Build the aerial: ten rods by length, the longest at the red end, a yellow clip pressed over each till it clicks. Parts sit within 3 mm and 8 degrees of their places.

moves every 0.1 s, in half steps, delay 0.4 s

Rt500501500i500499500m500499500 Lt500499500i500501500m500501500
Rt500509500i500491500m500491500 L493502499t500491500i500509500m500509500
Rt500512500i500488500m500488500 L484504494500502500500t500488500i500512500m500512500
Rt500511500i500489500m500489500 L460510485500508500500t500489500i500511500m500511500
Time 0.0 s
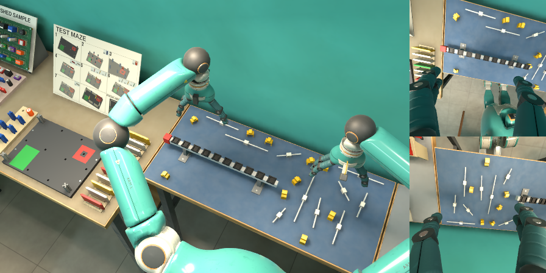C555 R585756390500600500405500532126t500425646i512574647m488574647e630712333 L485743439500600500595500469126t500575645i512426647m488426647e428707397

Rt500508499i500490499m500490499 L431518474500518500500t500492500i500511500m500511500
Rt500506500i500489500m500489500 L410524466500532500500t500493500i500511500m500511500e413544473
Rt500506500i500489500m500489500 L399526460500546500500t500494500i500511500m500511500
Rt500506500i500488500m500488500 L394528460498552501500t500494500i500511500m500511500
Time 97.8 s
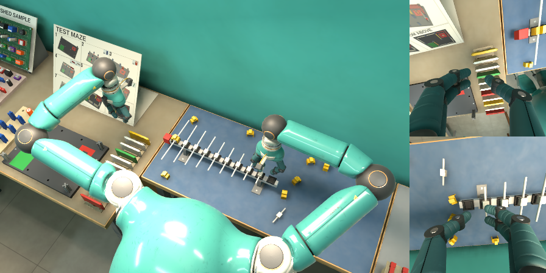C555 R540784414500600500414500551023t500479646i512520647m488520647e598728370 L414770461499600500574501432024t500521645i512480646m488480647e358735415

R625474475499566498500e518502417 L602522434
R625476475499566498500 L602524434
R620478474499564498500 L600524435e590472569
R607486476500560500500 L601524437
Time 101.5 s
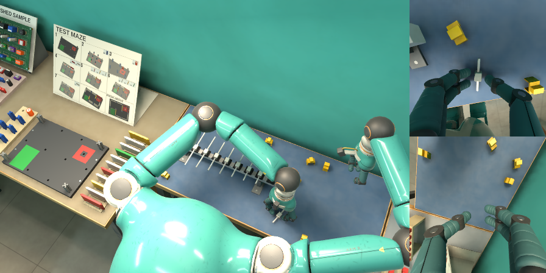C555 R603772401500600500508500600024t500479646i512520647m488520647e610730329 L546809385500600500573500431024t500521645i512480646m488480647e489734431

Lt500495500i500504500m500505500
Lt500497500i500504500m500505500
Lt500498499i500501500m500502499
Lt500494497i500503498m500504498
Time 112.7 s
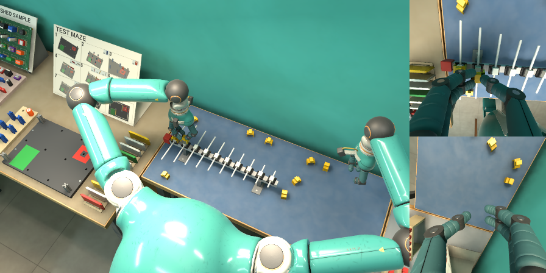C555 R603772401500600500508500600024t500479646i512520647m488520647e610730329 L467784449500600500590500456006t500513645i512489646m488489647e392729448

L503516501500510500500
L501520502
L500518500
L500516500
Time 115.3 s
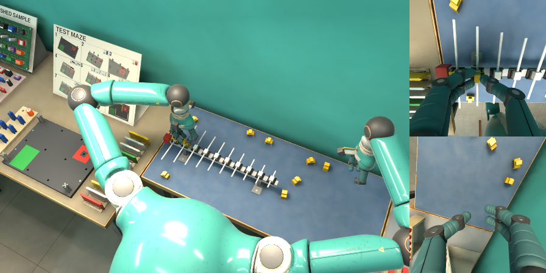C555 R603772401500600500508500600024t500479646i512520647m488520647e610730329 L467789450500600500587500451008t500513646i512488647m488487647e392731449

L516488559500476500500e522498510
L519500581500456500500e529506515
L517512591500442500500e532508516
L514520590500434500500e532510516
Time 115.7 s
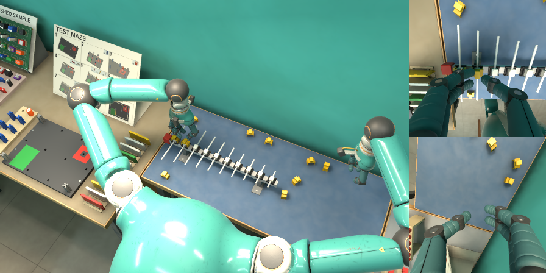C555 R603772401500600500508500600024t500479646i512520647m488520647e610730329 L467783451500600500588500453012t500515645i512486646m488485647e392729448

L510534585500430500500e529512515
L505544579503430501500
L502550563503434501500
L499550542502440499500
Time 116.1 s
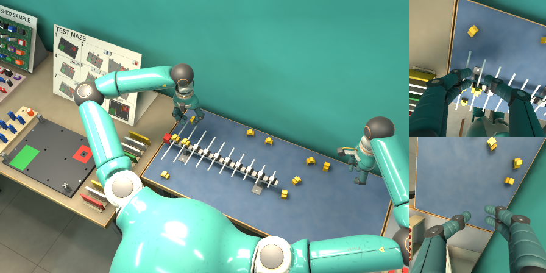C555 R604773401500600500508500600024t500479646i512520647m488520647e610730329 L471782467500600500598499479022t500520645i512481647m488481647e398729451

L499540522502456499500
L500528511502474499500
L502514504
L500504500500498500500
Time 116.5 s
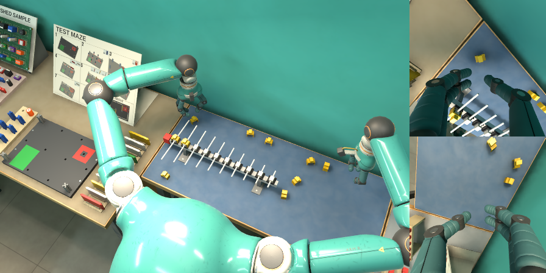C555 R604772401500600500508500600024t500479646i512520647m488520647e610730329 L472790483500600499595500530022t500520645i512481647m488481647e403733454

hold
L500500500
L500502500
L502514504
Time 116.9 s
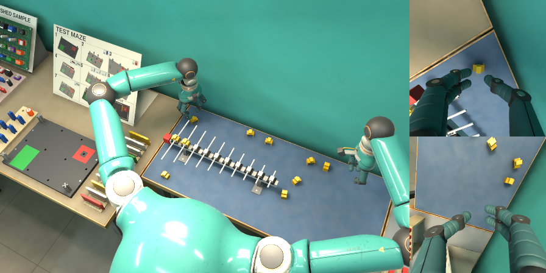C555 R604772401500600500508500600024t500479646i512520647m488520647e610730329 L472797487500600500586500551022t500520645i512481647m488481647e404735455

L502528505
L502534504
L501530502
L501524502
L500518500t500496500i500504500m500506499
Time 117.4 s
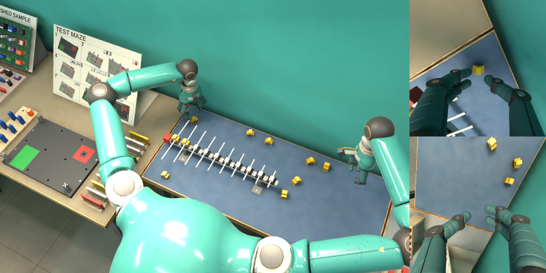C555 R604772401500600500508500600024t500479646i512520647m488520647e610730329 L473799487500600500586500551022t500520645i512481647m488481647e404735456

L500510500t500495500i500505500
L500504500t500495500i500505500m500506500
Lt500495500i500505500m500505500
Lt500495500i500505500m500505500
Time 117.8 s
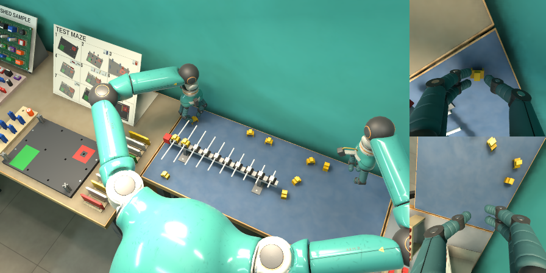C555 R604772401500600500508500600024t500479646i512520647m488520647e610730329 L473805487500600500586500551022t500520645i512481647m488481647e405738456

Lt500495500i500505500m500506500
Lt500498499i500502499m500502499
Lt500494497i500505498m500504498
L500502500t500490495i500507496m500507496
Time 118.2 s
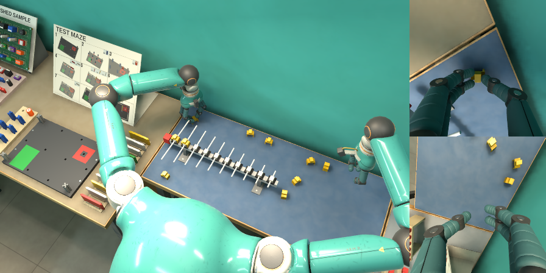C555 R604772401500600500508500600024t500479646i512520647m488520647e610730329 L473806487500600500586500551010t500514646i512487647m488488647e405739457

Lt500489495i500508496m500508496
Li500508497m500509497
L500492500
L501478502500502500500
L505456498500510500500e505476496
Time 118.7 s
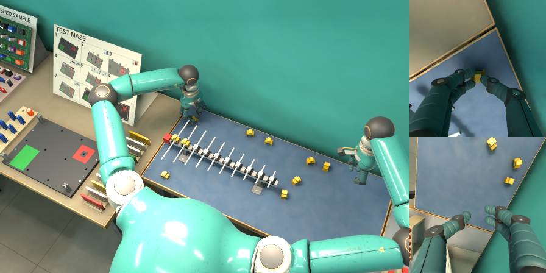C555 R604772401500600500508500600024t500479646i512520647m488520647e610730329 L473806487500600500586500551007t500513645i512488647m488489647e405739457

L512434488500522500500
L516424467500538500500
L514424439501550502500
L509432419501556502500
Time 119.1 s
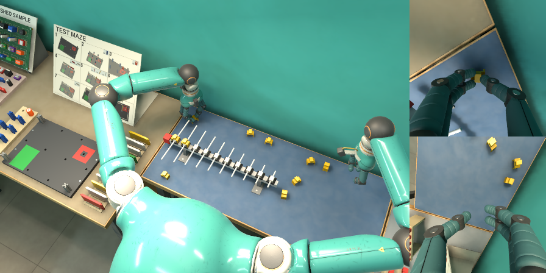C555 R604772401500600500508500600024t500479646i512520647m488520647e610730329 L473804488500600500587500550007t500513645i512488646m488489647e405738456

L506444405498558501500
L502460398498560501500
L500474393498560501500e486482489
L497492401498556501500e490486492
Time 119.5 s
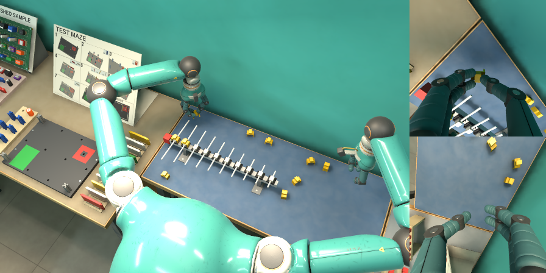C555 R604772401500600500508500600024t500479646i512520647m488520647e610730329 L476789480500600500596500526007t500513645i512488646m488489647e405732455

L497508416497552499500e494496496
L498520437497540499500e496502500
L496524462498524501500
L498518481498512501500
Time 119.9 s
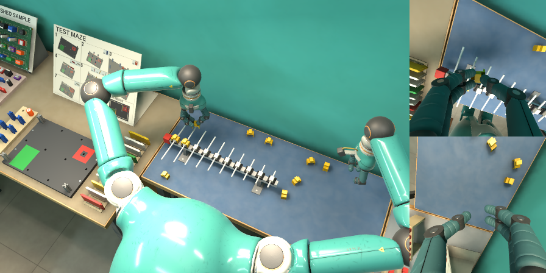C555 R604773401500600500508500600024t500479646i512520647m488520647e610730329 L476780459500600501598500482007t500513645i512488646m488489647e402727452

hold
hold
hold
L501510502
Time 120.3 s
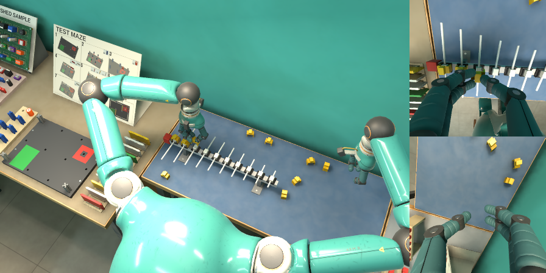C555 R604772401500600500508500600024t500479646i512520647m488520647e610730329 L476783445500600500589500454007t500513645i512488646m488489647e401727452

L501520502
L501522502
L500518500
L500516500502500499500
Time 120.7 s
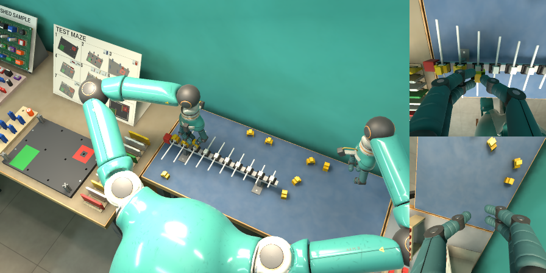C555 R604772401500600500508500600024t500479646i512520647m488520647e610730329 L475784444500600500588500453007t500513645i512488646m488489647e401727452

L500516500
L500518500
L500520500
L500528500
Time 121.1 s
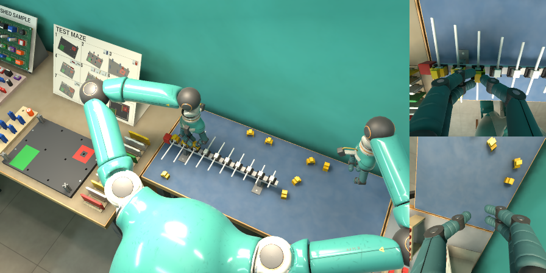C555 R604772401500600500508500600024t500479646i512520647m488520647e610730329 L476788444500600500588500453007t500513645i512488646m488489647e401729453

L502532499
L502532499
hold
L502522499
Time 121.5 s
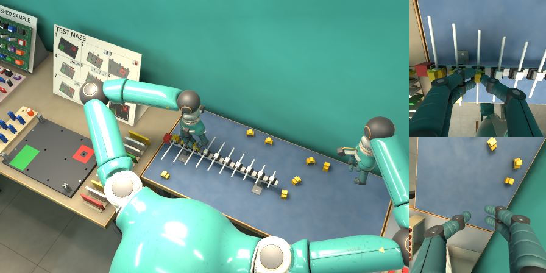C555 R603772401500600500508500600024t500479646i512520647m488520647e610730329 L476790444500600501588500453007t500513645i512489646m488490646e401730453

L502512499
L502502499
L500496500
L500496500
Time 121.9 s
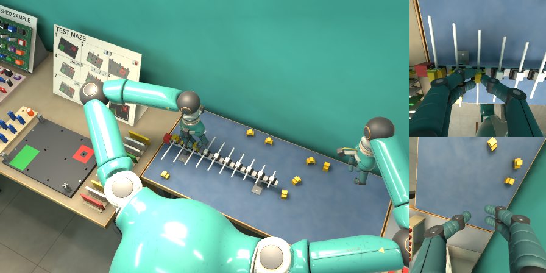C555 R603772401500600500508500600024t500479646i512520647m488520647e610730329 L475790444500600502588501453007t500513645i512489645m488489645e401730453

L500496500
hold
hold
R498490505t500501500i500499500m500499500 L500500500t500495498i500504498m500504498
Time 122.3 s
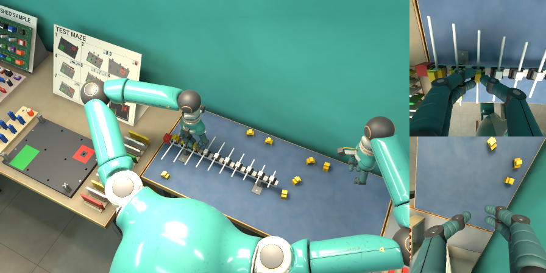C555 R604773401500600500508500600024t500479646i512520647m488520647e610730329 L476789444500600500588500453007t500513645i512489646m488490647e401730453

R495484513500502500500 L500502500t500499500i500499500m500501500
R487500534500508500500 L500500500t500502500i500498500m500498500
R481528555500514500500m500499500 L500496500t500503500i500497500m500497500
R477552565500518500500 L500478500t500504500i500496500m500496500
R476566568500520500500 L498462501t500499500i500501500m500500499
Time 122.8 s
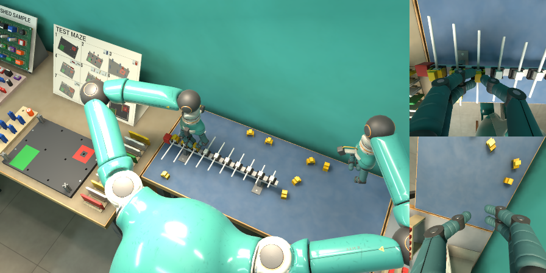C555 R603771402500600500508500600023t500480646i512520647m488520647e610729329 L476789444500600500588500453007t500513645i512488646m488490647e401730453

R477572565500520500500e494512560 L479458507t500505500i500495500m500493500e477482484
R478572563502522499500 L456464515t500504500i500495500
R479562556502520499500 L424468526
R481552546501518502500 L397472533
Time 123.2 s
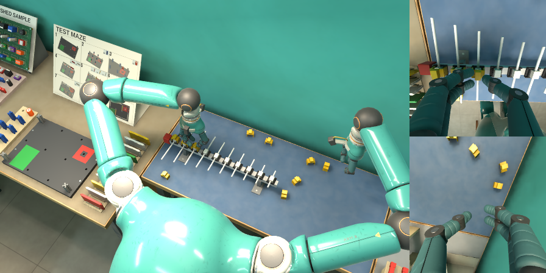C555 R599778413500600500519500598022t500480646i512519647m488519647e610730339 L476786444500600501588500453014t500517645i512485647m488486647e401729453

R488536532503514501500 L385476537
R493524519502508499500 L384478539
R497512508 L384480539
L384482539
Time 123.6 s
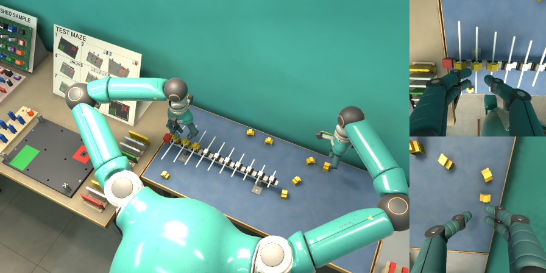C555 R594792426500600499534501594022t500480646i512519647m488519647e608734352 L464778448501600501588500453023t500521646i512481647m488481647e392727447

L384484539
L388488538
L400492532e465514452
L418498528
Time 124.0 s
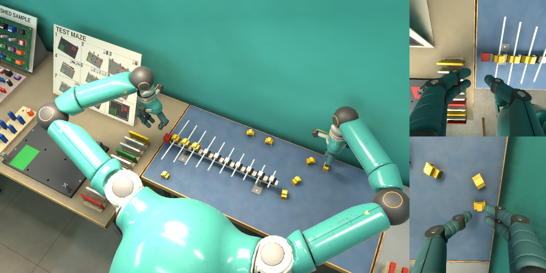C555 R593797430500600500539500592022t500480646i512519647m488519647e607736357 L438774457501600500588499453024t500521646i512480647m488480647e371731433

L444504521
R502502499 L464510512499500503500
L485506505
L496502502
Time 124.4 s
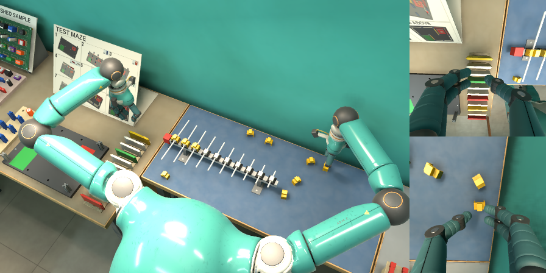C555 R593796430500600500538500592022t500480646i512519647m488519647e607736357 L416771464501600500588499453024t500521646i512480647m488480647e360734419

hold
L500500500
R500502500
R501514502
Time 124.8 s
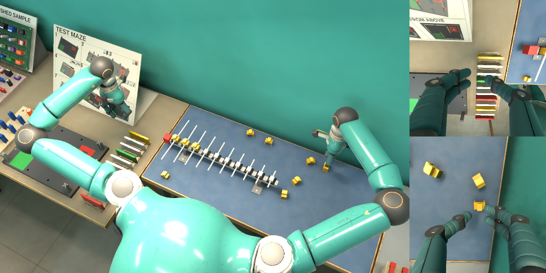C555 R593797430500600500538500592022t500480646i512519647m488519647e607736357 L409773466500600500588500452024t500521646i512480647m488480647e358735415

R501528506
R501534506
R501530502
R502524499500502500500
R500516500t500505500i500495500m500496500
R500510500i500494500m500495500
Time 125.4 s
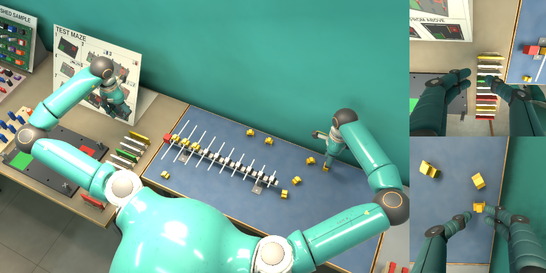C555 R593800430500600500538500592022t500480646i512519647m488519647e607737358 L409773466500600500588500452024t500521646i512480647m488480647e358735415

R500506500t500505500i500494500m500495500
Rt500505500i500494500m500495500
Rt500505500i500494500m500495500
Rt500502499i500498499m500499499
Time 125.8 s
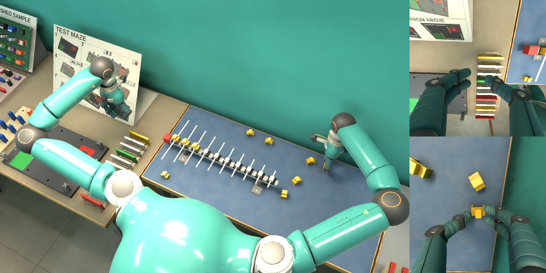C555 R594805431500600500539500592020t500481646i512518647m488518647e607739358 L409773466500600500588500452024t500521646i512480647m488480647e358735415

Rt500505497i500495497m500496498
Rt500509496i500492496m500493497
Rt500511495i500490496m500491497
R500498500
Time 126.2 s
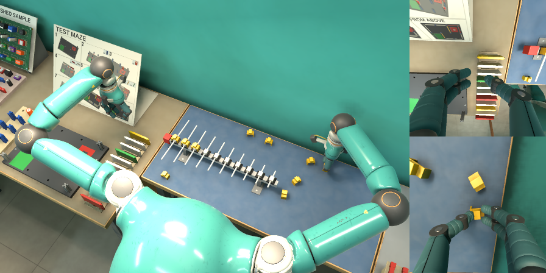C555 R593806431500600500539500592011t500486646i512514648m488514647e607740358 L409773466500600500588500452024t500521646i512480647m488480647e358735415

R497484499
R489468500500498500500
R467452504500494500500e492476506
R440444507500488500500e486472517
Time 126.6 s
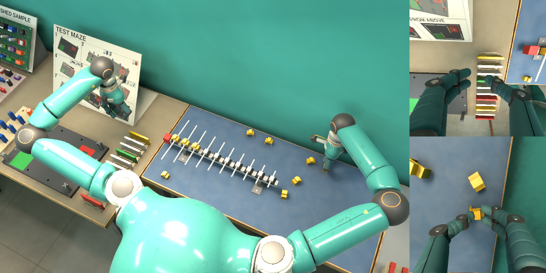C555 R594806431500600500539500592010t500487645i512514647m488514647e607740358 L409773466500600500588500452024t500521646i512480647m488480647e358735415

R415446510500478500500e481472526
R396454512500468500500e477478537
R387464512500458500500e472482545
R384472511498452501500e468482550
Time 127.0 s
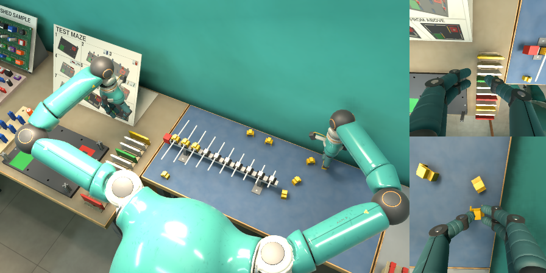C555 R590800431500600500537500593010t500487645i512514647m488514647e607737359 L409773466500600500588500452024t500521646i512480647m488480647e358735415

R384476511499448503500
R382480511501446502500
R382484511500446500500
R382484511500448500500e443490563
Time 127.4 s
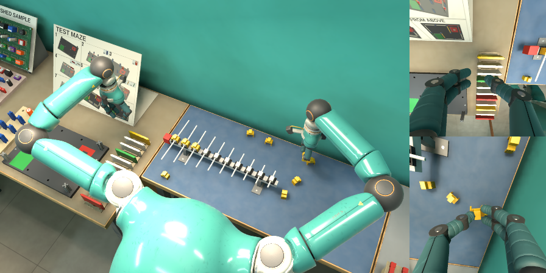C555 R570790433501600501516499599010t500487645i512514647m488514647e602732366 L409773466500600500588500452024t500521646i512480647m488480647e358735415

R382486511501448502500e436488562
R382488511501448502500e434492558
R382490511500446500500e424496561
R382492511500448500500e420498556
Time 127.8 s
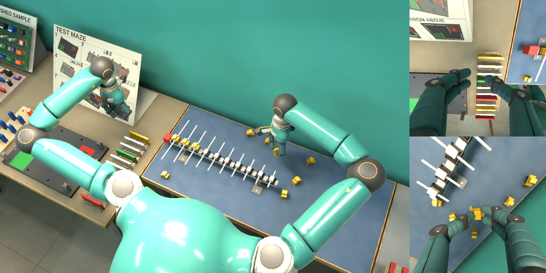C555 R544785435500600500476500597010t500487645i512514647m488514647e592730379 L409773466500600500588500452024t500521646i512480647m488480647e358735415

R382496511501450502500e414500552
R384496511501454502500e412498544
R399500509501462502500
R417502507501472502500
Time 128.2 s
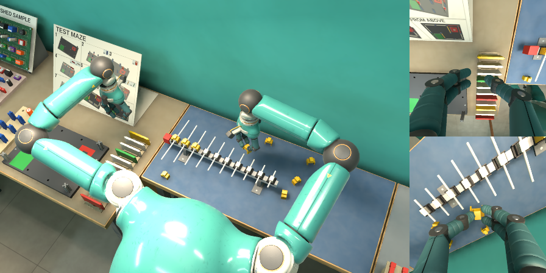C555 R519782437500600500440500580010t500487645i512514647m488514647e577728392 L409773466500600500588500452024t500521646i512480647m488480647e358735415

R443508506500484500500
R465508505500492500500
R484506503
hold
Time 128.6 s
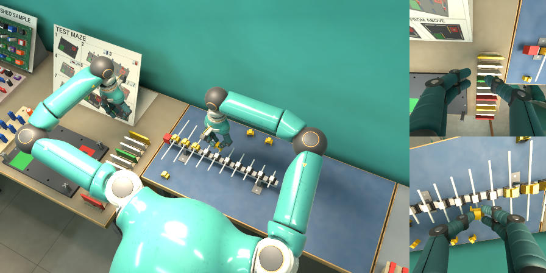C555 R495781440500600500417500556010t500487645i512514647m488514647e558727401 L409773466500600500588500452024t500521646i512480647m488480647e358735415

R500500500503500501500
hold
hold
R501510497500494504500
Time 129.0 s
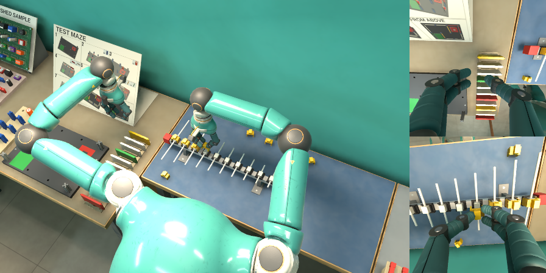C555 R486783441500600500413500549010t500487645i512514647m488514647e550729404 L409773466500600500588500452024t500521646i512480647m488480647e358735415

R500518496501490508500
R501520497
R500518500501498502500
R500516500
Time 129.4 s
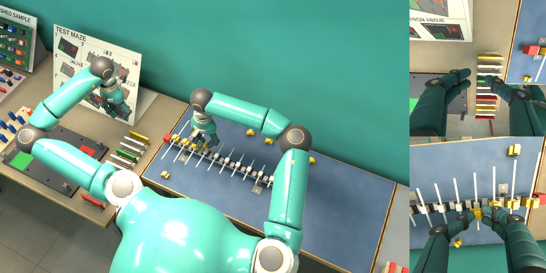C555 R486783441500600501413499549010t500487645i512514647m488514647e551729404 L409773466500600500588500452024t500521646i512480647m488480647e358735415

R500514500
R500516500
R500522500
R500522500
